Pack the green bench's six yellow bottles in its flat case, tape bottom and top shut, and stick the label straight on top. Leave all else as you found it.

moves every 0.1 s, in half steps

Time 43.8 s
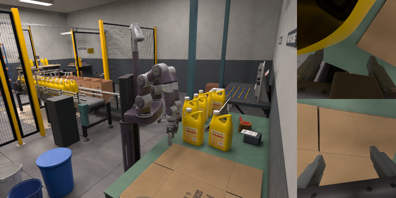C517 R535663523500600500528500596094e518540538 L553676589500600501472501404094e541553610

R499498501 L499498501
E509499
E532498
R500498503 E565495
E599493
E625491
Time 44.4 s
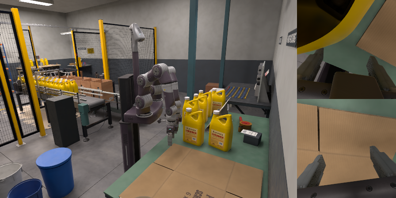C517 R535663523500600500528500596094e518540538 L553676589499600501472501404094e541553610

E639490
E637490
E621491
E591493
E555495
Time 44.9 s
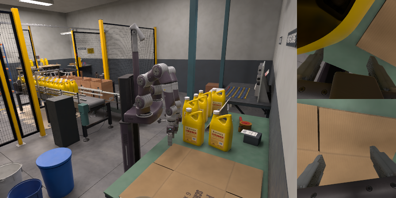C517 R535663523500600500528500596094e518540538 L553676589499600501472501404094e541553610

hold
hold
hold
hold
hold
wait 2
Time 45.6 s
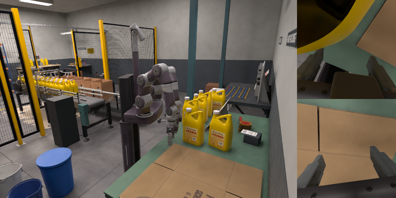C517 R535663523500600500528500596094e518540538 L553676589499600501472501404094e541553610

B496496497
B489490493
B480484488
B473478484
B466471480
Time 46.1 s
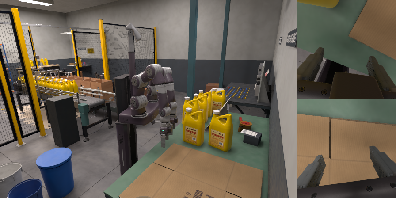C517 R521663516500600500532500595094e507540534 L541676582499600501469501405094e532553605

B461466476
B455463473
B451460470
B448457469
B446455467
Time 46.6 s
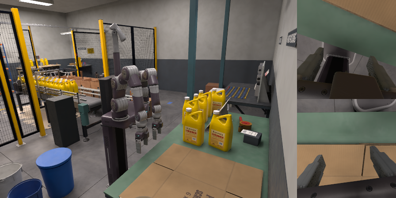C517 R480663501500600500542500591094e470540520 L508676564500600501459501409094e502553589

B445454467
B445455467
B447456468
B450459470
B454462472
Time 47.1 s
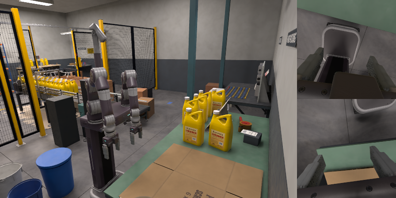C517 R434663489501600500552500586094e426540510 L468676549500600501449501414094e465553574

B459466475
B465471479
B472476483
B479482487
L504500502 B487489492
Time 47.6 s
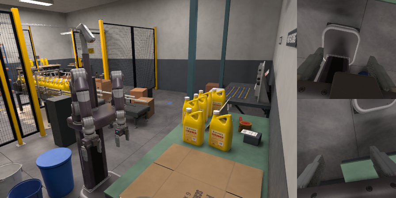C517 R407663485501600500557500582094e397540506 L445676542500600501443501418094e442553567

B494495497
hold
hold
hold
hold
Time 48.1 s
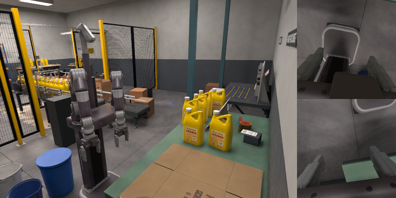C517 R406663485500600500557500582094e395540505 L445676542500600501443501418094e440553566

hold
hold
hold
E498500
E481496
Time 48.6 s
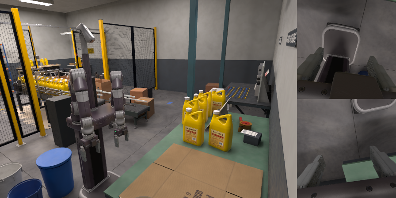C517 R406663485500600500557500582094e395540505 L445676542500600501443501418094e440553566

E453489
E422481
E405476
E409477
E434483
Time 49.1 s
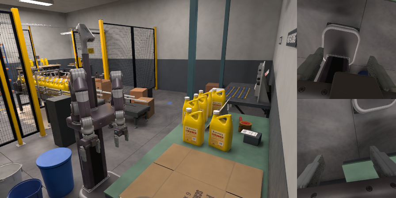C517 R406663485500600500557500582094e395540505 L445676542500600501443501418094e440553566

hold
hold
hold
hold
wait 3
L503500500497498500500
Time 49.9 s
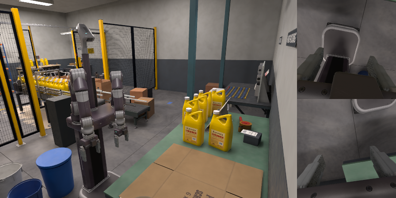C517 R406663485500600500557500582094e395540505 L445676542500600501443501418094e440553566

L508502494493494497500
L519504485485486496500
L532506473475478496500
L545506464465470495500
L559500459457462494500
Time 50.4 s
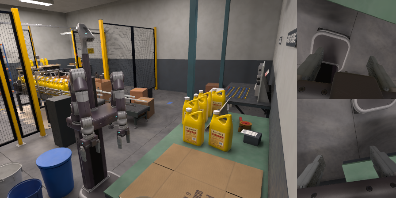C517 R406663485500600500557500582094e395540505 L451678536504599485456488411094e443555567

L571490455447456493500
L582478457439452493500
L590464464434450492500e535514519
L592448475429448493500e536516516
L590434486428450494500e536518516
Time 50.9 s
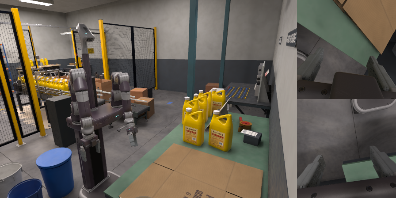C517 R406663485500600500558500582094e395540505 L472671526525578442493442419094e452558572

L585424499429454496500
L576418515431458495500
L567414526433464495500
L554416533438470495500
L542424536448476495500e521516520
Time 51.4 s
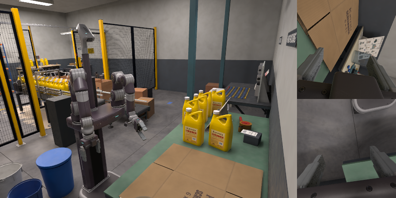C517 R406663485500600500557500582094e395540506 L491651529551535421512407466094e459562579

L530436535458482495500e516514513
L519454528468488496500e515512507
L511470519478492496500
hold
hold
